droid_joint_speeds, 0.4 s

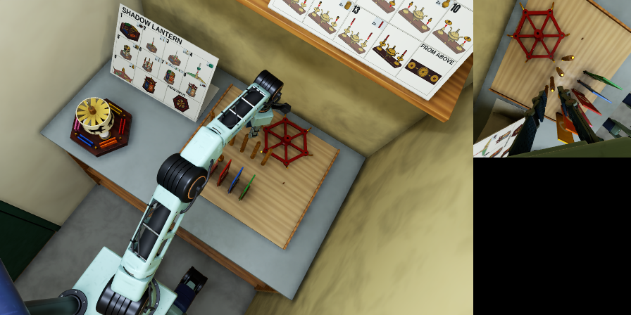R joints -7 52 -18 50 14 80 38, 677 -11 219, -1 0 -100, -71 -71 1, 30. Torso joints 375. Base. Camera 153 -124 1321, 34 8 -93, 52 -84 12

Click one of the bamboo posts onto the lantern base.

[0.01, 0.01, 0.00, -0.01, 0.00, 0.00, 0.00, 0.78, 0.000, -0.003, 0.100, 0.000]
